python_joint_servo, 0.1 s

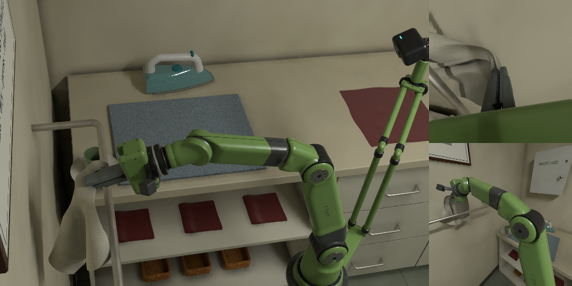R joints -45 14 63 -9 35 -99, 416 415 561, 68 67 -30, 21 21 96, 2. Camera -146 944 1417, 34 -63 -69, -84 -53 7
arm.servo_j([-0.785, 0.240, 1.106, -0.158, 0.609, -1.720])
arm.gripper.move(0.002)

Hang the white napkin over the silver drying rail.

arm.servo_j([-0.785, 0.150, 1.242, -0.174, 0.668, -1.734])
arm.gripper.move(0.005)
